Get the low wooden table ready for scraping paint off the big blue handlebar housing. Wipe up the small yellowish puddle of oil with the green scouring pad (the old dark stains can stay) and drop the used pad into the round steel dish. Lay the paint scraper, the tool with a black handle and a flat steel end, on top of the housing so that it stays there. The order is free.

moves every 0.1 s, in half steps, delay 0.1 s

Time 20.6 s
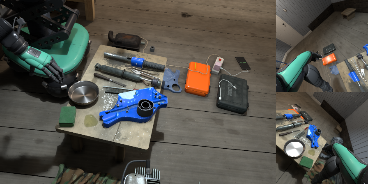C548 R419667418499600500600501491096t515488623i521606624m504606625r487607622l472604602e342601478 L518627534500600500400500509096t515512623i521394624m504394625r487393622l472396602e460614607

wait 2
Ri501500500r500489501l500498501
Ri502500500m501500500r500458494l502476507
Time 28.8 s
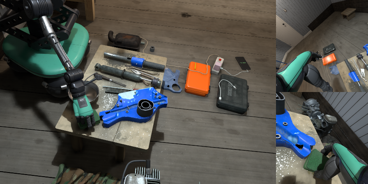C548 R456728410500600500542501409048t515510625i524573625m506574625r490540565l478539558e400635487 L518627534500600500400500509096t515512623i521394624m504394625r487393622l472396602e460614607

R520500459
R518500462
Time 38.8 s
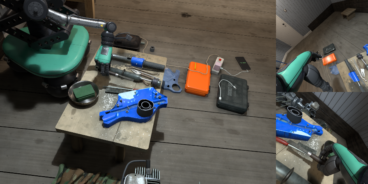C548 R474711474501600503479503402017t515532624i523563625m506563625r490543556l478542551e399634485 L519627534500600500400500509096t515512623i521394624m504394625r487393622l472396602e460614607

R563494429507462495500e522480455
R562500427507462495500e525480459
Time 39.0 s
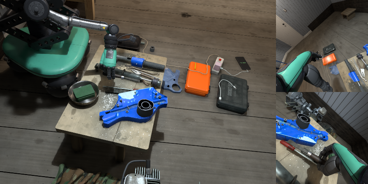C548 R481710467502600506492506401017t515532624i524563625m506563625r490543556l478542551e401632480 L518627534500600500400500509096t515512623i521394624m504394625r487393622l472396602e460614607

R564502428506464494500e532478462
R566502429506464494500
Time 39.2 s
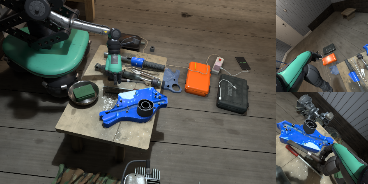C548 R488711459502600509506509401017t515532624i524563625m506563625r490543556l478542551e404630476 L519627534500600500400500509096t515512623i521394624m504394625r487393622l472396602e460614607

R566500429507462495500
R563502429507464495500
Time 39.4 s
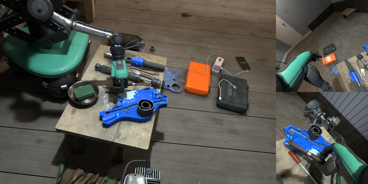C548 R495711452502599512519511403017t515532624i524563625m506563625r490543556l478542551e408628472 L519627534500600500400500509096t515512623i521394624m504394625r487393622l472396602e460614607

R559510432506466494500
R544526451503478495500
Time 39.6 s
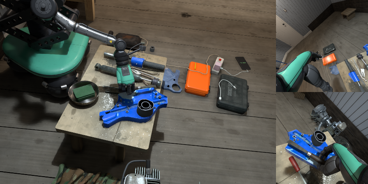C548 R502712445502599515532513406017t515532624i524563625m506563625r490543556l478542551e413625470 L519627534500600500400500509096t515512623i521394624m504394625r487393622l472396602e460614607

R529540472
R514542491
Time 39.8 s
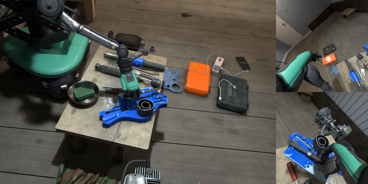C548 R506715440502599516539514409017t515532624i524563625m506563625r490543556l478542551e420624470 L519627534500600500400500509096t515512623i521394624m504394625r487393622l472396602e460614607

R503530499
R497518501
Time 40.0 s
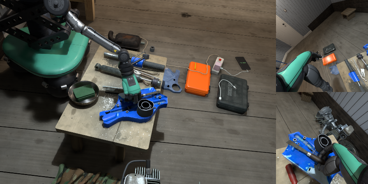C548 R508719440503599516539514409016t515531624i523563625m506563625r490543556l478542551e425623473 L519627534500600500400500509096t515512623i521394624m504394625r487393622l472396602e460614607

hold
hold
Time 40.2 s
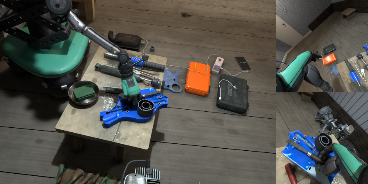C548 R507721440503599516539513409016t515531624i523562625m506563625r490543556l478542551e427623475 L518627534500600500400500509096t515512623i521394624m504394625r487393622l472396602e460614607

R501498503
Rt500510497i499496499m500495498
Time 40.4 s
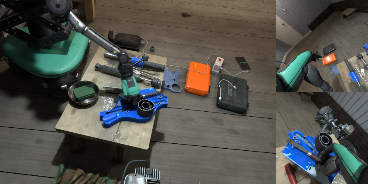C548 R507721440503599516538513409016t515531624i523562625m506563625r490543556l478542551e427623475 L519627534500600500400500509096t515512623i521394624m504394625r487393622l472396602e460614607

Rt500503499i500499499m500498499
Rt500499500i500501500m500501500
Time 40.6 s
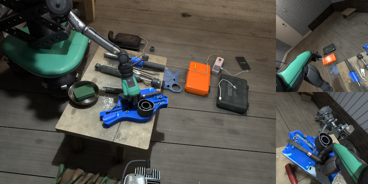C548 R507721440503599516538513409016t515531624i523563625m506563625r490543556l478542551e427623475 L519627534500600500400500509096t515512623i521394624m504394625r487393622l472396602e460614607

Rt500499500
Rt500499500i500502500m500502500
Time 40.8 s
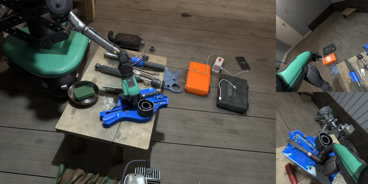C548 R507721440503599516538513409019t515529624i523563625m506564625r490543556l478542551e427623475 L519627534500600500400500509096t515512623i521394624m504394625r487393622l472396602e460614607

Rt500499500i500502500m500502500
Rt500499500i500503500
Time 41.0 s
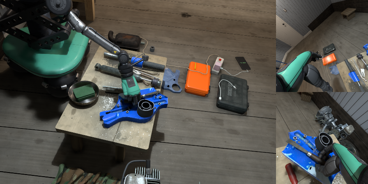C548 R507721440503599516538513409020t515529624i523563624m506565625r490543556l478542551e427623475 L519627534500600500400500509096t515512623i521394624m504394625r487393622l472396602e460614607

Rt500498500
hold
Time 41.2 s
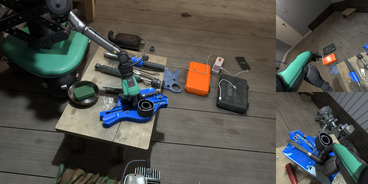C548 R507721440503599516538513409021t515529624i523564624m506566625r490543556l478542551e427623475 L519627534500600500400500509096t515512623i521394624m504394625r487393622l472396602e460614607

Ri501503500
R499494497
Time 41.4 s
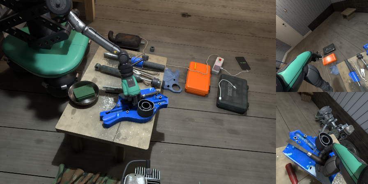C548 R507721440503599516538513409021t515529624i523564624m506566625r490543556l478542551e427623475 L519627534500600500400500509096t515512623i521394624m504394625r487393622l472396602e460614607

R499476497t500498500i501504501
R499454497t500496500i500506501m500503500
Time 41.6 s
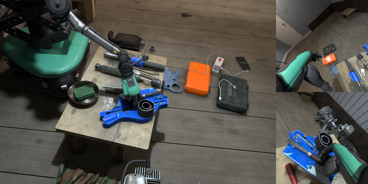C548 R507720440503599516538513409022t515528624i524565624m506566625r490543556l478542551e427623475 L519627534500600500400500509096t515512623i521394624m504394625r487393622l472396602e460614607

R492432498t500491500i500511500m500509500r500499502l500499501
R482420504t500486500i500514500m500514500r500498506l501498505
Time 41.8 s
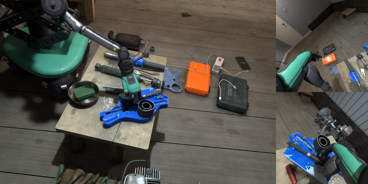C548 R507714440503599515538513409029t515525624i524570625m506568625r490543556l478542551e423623472 L519627534500600500400500509096t515512623i521394624m504394625r487393622l472396602e460614607

R462416516t500483500i500516500m500517500r500499504l500498504e423486449
R446420528t500485500i500512500m500514500r500499506l501499505
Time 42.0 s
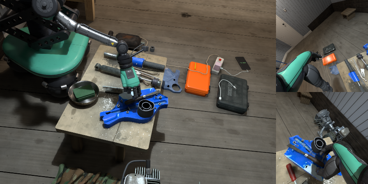C548 R505705440503599515538513408048t515516624i524580625m506578625r490541560l478540554e416623468 L519627534500600500400500509096t515512623i521394624m504394625r487393622l472396602e460614607

R447436531r500499505l501499504
R460456524m500504500r500498503l501499504
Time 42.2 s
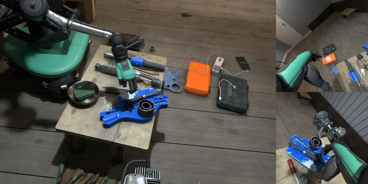C548 R499697443503599515538512408066t515506624i524588625m506587625r490541563l479540557e407621462 L518627534500600500400500509096t515512623i521394624m504394625r487393622l472396602e460614607

R477478513r500500502l500500502
Rr500500501
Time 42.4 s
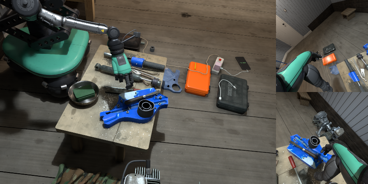C548 R496694445503599515538513409069t515504624i524589625m506589625r490540565l479539559e402619460 L518627534500600500400500509096t515512623i521394624m504394625r487393622l472396602e460614607

hold
R500498500
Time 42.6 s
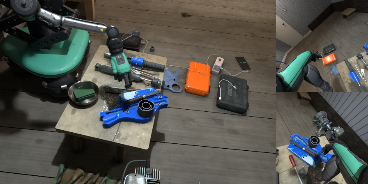C548 R495693446503599515538513409070t515504624i524589625m506589625r490540566l479539559e400619459 L519627534500600500400500509096t515512623i521394624m504394625r487393622l472396602e460614607

R500498500
hold
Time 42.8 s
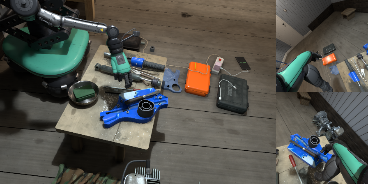C548 R495693446503599516538513409070t515504624i524589625m506589625r490540566l479539559e401619459 L519627534500600500400500509096t515512623i521394624m504394625r487393622l472396602e460614607

hold
hold
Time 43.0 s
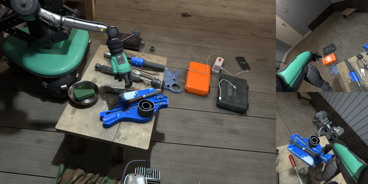C548 R495693446503599516538513409070t515504624i524589625m506589625r490540566l479539559e401619459 L519627534500600500400500509096t515512623i521394624m504394625r487393622l472396602e460614607

hold
hold
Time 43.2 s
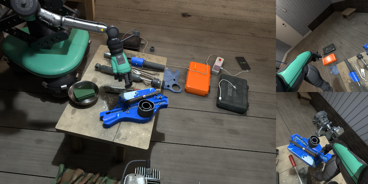C548 R495693446503599516538513409070t515504624i524589625m506589625r490540566l479539559e401619459 L519627534500600500400500509096t515512623i521394624m504394625r487393622l472396602e460614607

hold
hold
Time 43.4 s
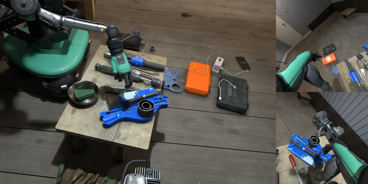C548 R495693446503599516538513409070t515504624i524589625m506589625r490540566l479539559e401619459 L519627534500600500400500509096t515512623i521394624m504394625r487393622l472396602e460614607

hold
hold
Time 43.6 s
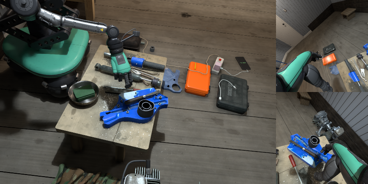C548 R495693446503599516538513409070t515504624i524589625m506589625r490540566l479539559e401619459 L519627534500600500400500509096t515512623i521394624m504394625r487393622l472396602e460614607

hold
hold
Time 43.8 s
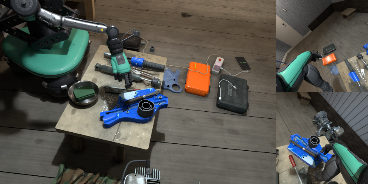C548 R495693446503599516538513409070t515504624i524589625m506589625r490540566l479539559e401619459 L519627534500600500400500509096t515512623i521394624m504394625r487393622l472396602e460614607

hold
hold
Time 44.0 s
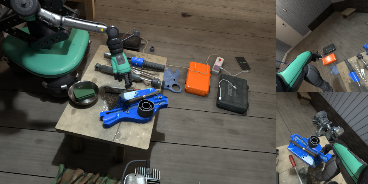C548 R495693446503599516538513409070t515504624i524589625m506589625r490540566l479539559e401619459 L519627534500600500400500509096t515512623i521394624m504394625r487393622l472396602e460614607

done
